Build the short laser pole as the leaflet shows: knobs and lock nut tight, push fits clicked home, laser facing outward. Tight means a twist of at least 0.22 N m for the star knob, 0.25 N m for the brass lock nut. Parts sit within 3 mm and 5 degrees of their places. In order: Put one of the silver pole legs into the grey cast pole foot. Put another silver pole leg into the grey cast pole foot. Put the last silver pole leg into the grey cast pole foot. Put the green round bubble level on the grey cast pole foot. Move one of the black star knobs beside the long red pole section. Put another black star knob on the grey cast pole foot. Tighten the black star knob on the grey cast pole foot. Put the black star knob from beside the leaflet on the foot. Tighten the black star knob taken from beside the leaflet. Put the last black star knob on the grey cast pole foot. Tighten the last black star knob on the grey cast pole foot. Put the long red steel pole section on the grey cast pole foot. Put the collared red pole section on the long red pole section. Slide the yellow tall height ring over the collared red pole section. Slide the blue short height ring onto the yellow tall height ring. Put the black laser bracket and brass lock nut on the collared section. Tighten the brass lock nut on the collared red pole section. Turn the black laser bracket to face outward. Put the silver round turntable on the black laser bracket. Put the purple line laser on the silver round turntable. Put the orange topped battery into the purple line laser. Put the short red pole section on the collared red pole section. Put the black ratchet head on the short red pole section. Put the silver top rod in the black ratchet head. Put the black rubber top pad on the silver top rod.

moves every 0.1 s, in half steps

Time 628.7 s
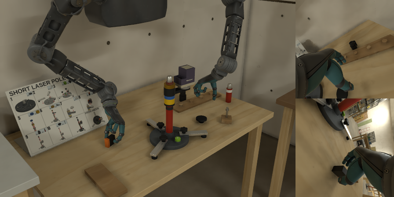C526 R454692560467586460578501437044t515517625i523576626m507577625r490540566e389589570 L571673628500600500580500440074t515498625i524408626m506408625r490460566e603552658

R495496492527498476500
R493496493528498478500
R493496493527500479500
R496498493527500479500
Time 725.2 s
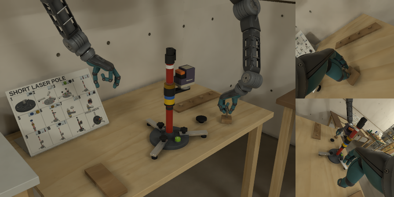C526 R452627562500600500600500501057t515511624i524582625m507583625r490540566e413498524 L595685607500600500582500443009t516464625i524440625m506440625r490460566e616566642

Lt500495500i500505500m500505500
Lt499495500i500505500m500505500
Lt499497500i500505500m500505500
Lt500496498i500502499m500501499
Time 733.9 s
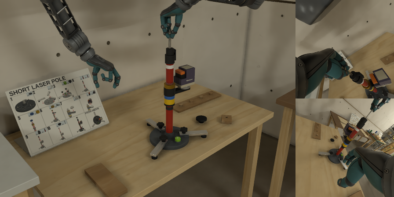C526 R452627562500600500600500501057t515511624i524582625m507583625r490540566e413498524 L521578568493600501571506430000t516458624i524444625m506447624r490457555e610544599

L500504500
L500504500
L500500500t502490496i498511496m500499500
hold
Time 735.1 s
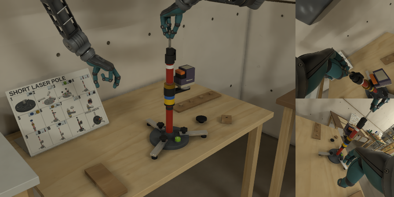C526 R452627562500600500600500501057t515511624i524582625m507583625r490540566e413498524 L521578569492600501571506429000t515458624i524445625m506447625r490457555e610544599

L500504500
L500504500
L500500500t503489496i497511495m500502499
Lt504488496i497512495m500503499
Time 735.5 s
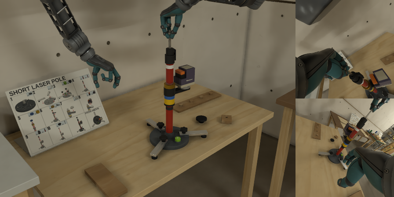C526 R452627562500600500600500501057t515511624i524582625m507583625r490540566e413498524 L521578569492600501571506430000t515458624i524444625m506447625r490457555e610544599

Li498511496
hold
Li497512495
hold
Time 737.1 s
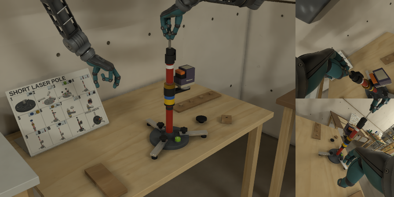C526 R452627562500600500600500501057t515511624i524582625m507583625r490540566e413498524 L520579568493600501571506430000t516458624i524444626m506447625r490457555e610544599

L501506502
L501506502
L498506501
L500508500
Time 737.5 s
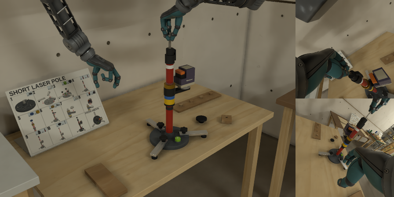C526 R452627562500600500600500501057t515511624i524582625m507583625r490540566e413498524 L521580568493600501571506430000t516458624i524445625m506448625r490457555e610545599

L500506500
L500506500
L500508500
L500508500
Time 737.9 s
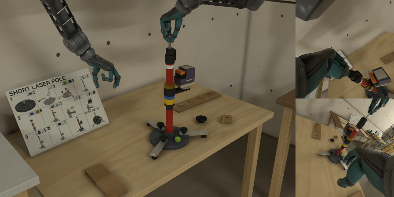C526 R452627562500600500600500501057t515511624i524582625m507583625r490540566e413498524 L521582568493600501571506429000t516458624i524445625m506448625r490457555e610546600

L500506500
L500506500
L500506500
L500504500
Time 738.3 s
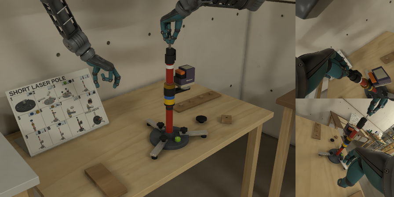C526 R452627562500600500600500501057t515511624i524582625m507583625r490540566e413498524 L521583568493600501571506430000t516458624i524445625m506448625r490457555e610546600

hold
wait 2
L500502500
L500504500
L500504500
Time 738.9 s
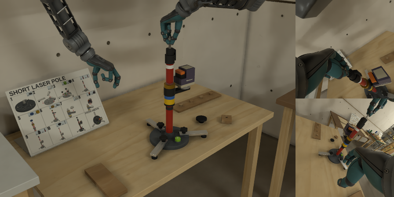C526 R452627562500600500600500501057t515511624i524582625m507583625r490540566e413498524 L521584568493600501571506430000t516458624i524445625m506448625r490457555e610546600

hold
L502504499
hold
L500506500t502487495
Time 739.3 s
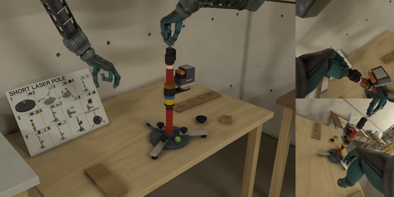C526 R452627562500600500600500501057t515511624i524582625m507583625r490540566e413498524 L521585568492600501571506430000t516458624i524445625m506448624r490457555e610546600

L500508500t502486495i497513495
L500508500
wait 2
L501508502
L501510502
hold
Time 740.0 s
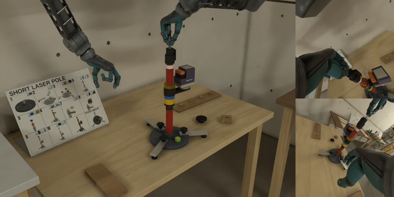C526 R452627562500600500600500501057t515511624i524582625m507583625r490540566e413498524 L521585568492600501571506429000t515458624i524445625m506448624r490457555e610547601

L500512500
hold
L501512502
L501514502
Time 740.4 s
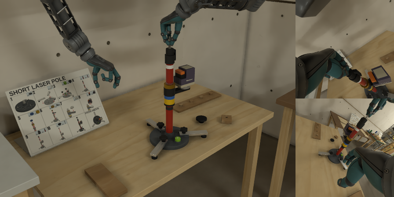C526 R452627562500600500600500501057t515511624i524582625m507583625r490540566e413498524 L521585568492600501571506429000t515457624i524446625m506448624r490457555e610547601

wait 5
L501508502
L501506502
L501504502
L500502500
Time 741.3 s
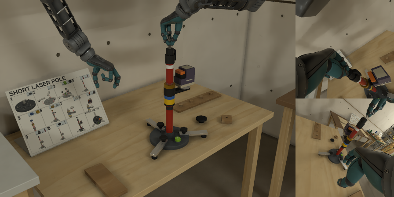C526 R452627562500600500600500501057t515511624i524582625m507583625r490540566e413498524 L521585568492600500571506429000t515457624i524446625m506448624r490457555e610547601

L500500500
hold
L499498503
hold
hold
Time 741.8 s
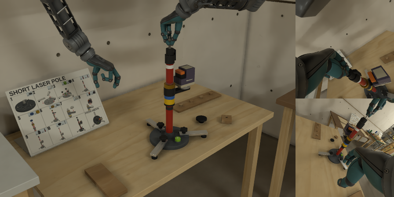C526 R452627562500600500600500501057t515511624i524582625m507583625r490540566e413498524 L521585568493600500571506430000t515457624i524446625m506448624r490457555e610547601

Lt501498499i499502499m500501500
Lt501504499i500497500m500501500
Lt502503499i499496500m500499500
Lt501503499i499496500m500499500
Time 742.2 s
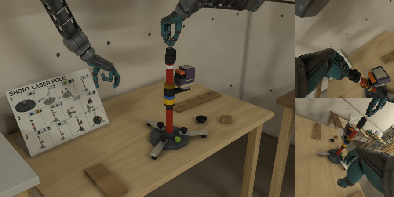C526 R452627562500600500600500501057t515511624i524582625m507583625r490540566e413498524 L521585568493600501571506430000t517460623i524442625m506449624r490457555e610547601

Lt499508500i499496500m500499500
Lt498507501i500497500
Li501497500
Li502497500
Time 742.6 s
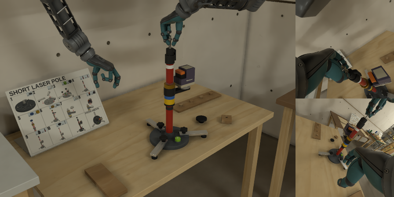C526 R452627562500600500600500501057t515511624i524582625m507583625r490540566e413498524 L521585568492600501571506430009t516467624i524438626m506449624r490457555e610547601

Li502497500
Li501499499
hold
Li500501500
Lt500506501i498498501m501484502r500502507
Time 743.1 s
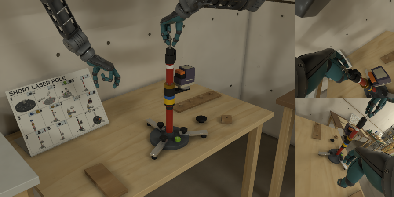C526 R452627562500600500600500501057t515511624i524582625m507583625r490540566e413498524 L521585568492600501571506430010t515467624i526436625m506449624r490457555e610547601

Lt500518501i498486501m501473501
Lt500526500i499477500m501456498
Lm500473499r500501505
Li500489499m500490500
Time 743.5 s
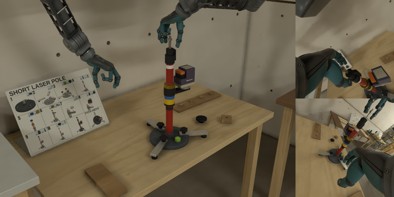C526 R452627562500600500600500501057t515511624i524582625m507583625r490540566e413498524 L521585568493600501571506430064t515491625i524415626m507408624r490459563e610547601

Lm500503502
Lm500504501
hold
hold
hold
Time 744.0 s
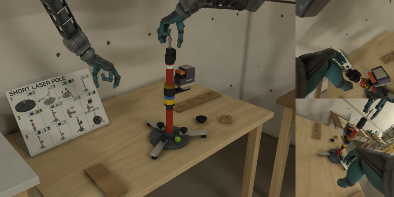C526 R452627562500600500600500501057t515511624i524582625m507583625r490540566e413498524 L521585568492600501571506430068t515495624i524411625m507411625r490460566e610547601

L500478500501500497500
L503454501
L509432506500498496500
L516428518501496494500
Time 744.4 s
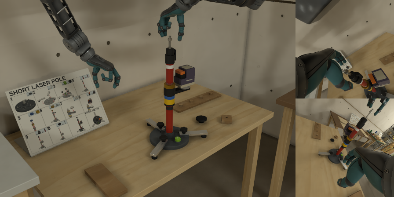C526 R452627562500600500600500501057t515511624i524582625m507583625r490540566e413498524 L522576569495600501571504430068t515495624i524411625m507411625r490460566e611544599

L536464534501494494500
L555510551500492496500
L565536559500492496500
L562544558501492497500
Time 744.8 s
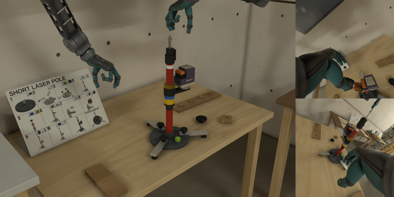C526 R452627562500600500600500501057t515511624i524582625m507583625r490540566e413498524 L532575579498600500575501434068t515495624i524411625m507411625r490460566e621544608

L558548556501490497500e557506580
L555552558501490497500
L550560549502492499500
L541572543502492499500
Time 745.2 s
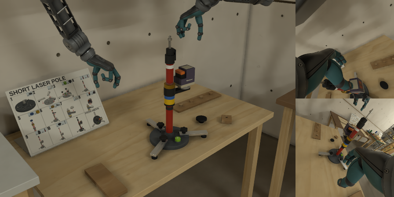C526 R452627562500600500600500501057t515511624i524582625m507583625r490540566e413498524 L544587591500600500580501440068t515495624i524411625m507411625r490460566e632545626

L535580533501494497500
L531584528500494500500
L529584524500494500500
L528582525500492500500
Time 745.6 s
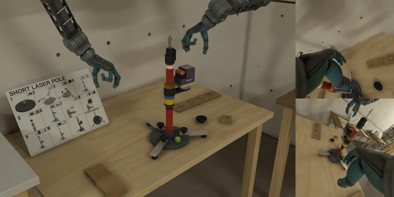C526 R452627562500600500600500501057t515511624i524582625m507583625r490540566e413498524 L551605597500600501583500444068t515495624i524411625m507411625r490460566e635548639

L528582525500492500500
L529586527500494500500
L528586525499494498500
L523586521499494498500
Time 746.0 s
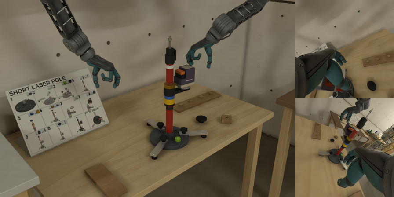C526 R452627562500600500600500501057t515511624i524582625m507583625r490540566e413498524 L557623603500600501585500448068t515495624i524411625m507411625r490460566e634550649

L518590517500494500500
L512592516500494500500e485518510
L508592514500494500500e480522503
L508594509498494501500e477526500
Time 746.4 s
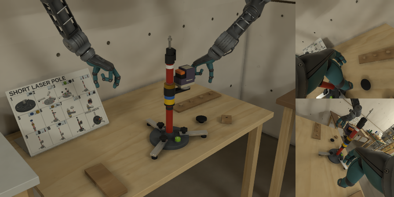C526 R452627562500600500600500501057t515511624i524582625m507583625r490540566e413498524 L560643607500600501588500452068t515495624i524411625m507411625r490460566e631555651

L506594506498492501500
L507592507499492498500
L509592506499494498500
L510592505500496500500
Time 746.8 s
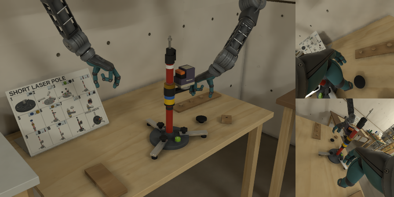C526 R452627562500600500600500501057t515511624i524582625m507583625r490540566e413498524 L562664608500600501590500457068t515495624i524411625m507411625r490460566e623562650

L508594505500496500500
L505590504
L502572503497498499500
L502548499
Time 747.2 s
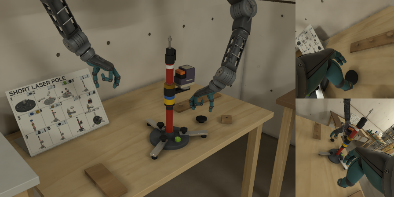C526 R452627562500600500600500501057t515511624i524582625m507583625r490540566e413498524 L563683609500600501591500459068t515495624i524411625m507411625r490460566e613569647

L502524499
hold
hold
hold
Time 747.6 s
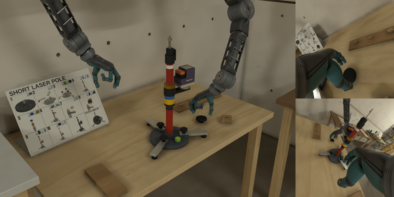C526 R452627562500600500600500501057t515511624i524582625m507583625r490540566e413498524 L563686609500600500591500459068t515495624i524411625m507411625r490460566e610570646

hold
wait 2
L497506499
L496514498
L493522497
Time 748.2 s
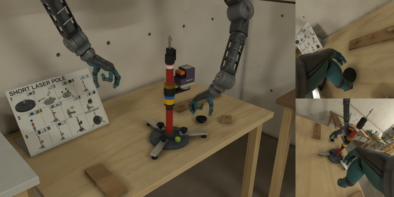C526 R452627562500600500600500501057t515511624i524582625m507583625r490540566e413498524 L563688609500600500591500459068t515495624i524411625m507411625r490460566e609571645

L495526496
L496528498
L499528498
L498522501
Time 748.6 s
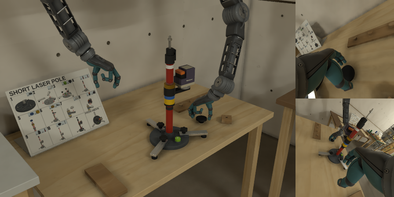C526 R452627562500600500600500501057t515511624i524582625m507583625r490540566e413498524 L562694608500600500591500459068t515495624i524411625m507411625r490460566e603573642

L498514501
hold
hold
hold
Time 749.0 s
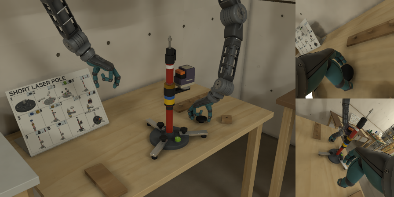C526 R452627562500600500600500501057t515511624i524582625m507583625r490540566e413498524 L562695608500600500591500459068t515495624i524411625m507411625r490460566e600574641

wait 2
Lt500494500i500506500m500505500
hold
Lt500495500i500506500m500505500
Lt500495500i500506500m500505500
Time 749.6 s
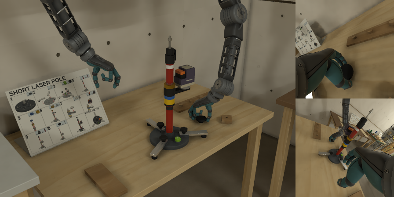C526 R452627562500600500600500501057t515511624i524582625m507583625r490540566e413498524 L562695608500600500591500459057t515489624i524418625m506417625r490460566e601574641

Li500505500m500505500
Lt500496500i500505500m500505500
Lt500501500i499500500m500505500
Lt500496500i499501500m500501500
Lt500489499i499504500m500503499r500499498
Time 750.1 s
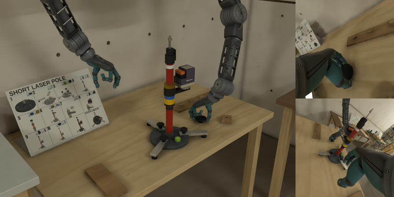C526 R452627562500600500600500501057t515511624i524582625m507583625r490540566e413498524 L562695608500600500591500459052t515489624i523421625m506422626r490460566e601574641

Lt501481497i500508499m500506498r500500497
Lm500508498r500500497
Lt501482498i499510499m500510498r500500497
Li499511499r500500497
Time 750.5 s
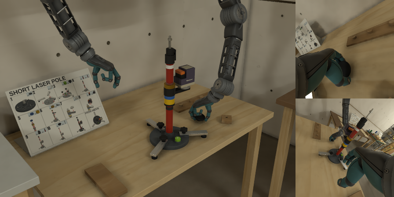C526 R452627562500600500600500501057t515511624i524582625m507583625r490540566e413498524 L562695608500600500591500459038t515478623i524425625m507426624r490460562e601574641

Lt501487498i499509499m500508499r500500497
Lt501486497i499509499m500508499r500500497
Lt500492499i500504500m500504500r500500499
Lt500499500i500499500m500499500r500500502
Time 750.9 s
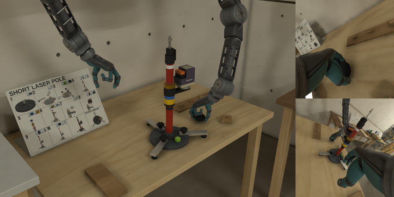C526 R452627562500600500600500501057t515511624i524582625m507583625r490540566e413498524 L562695608500600500591500459037t515479624i524427625m507427625r490460559e601574641

Lt500502500i500497500m500497500
Lt500504500i500495500m500495500
Lt500511500i500489500m500489500r500500502
Lt500512500i500489500m500489500r500500503
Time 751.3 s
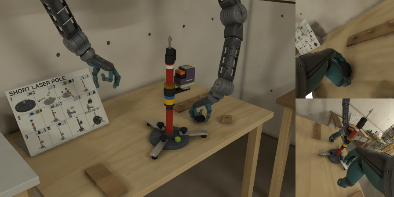C526 R452627562500600500600500501057t515511624i524582625m507583625r490540566e413498524 L562695608500600500591500459049t515484624i524420625m507421625r490460561e601574641

Lr500500504
hold
Lr500500502
Lt500501500
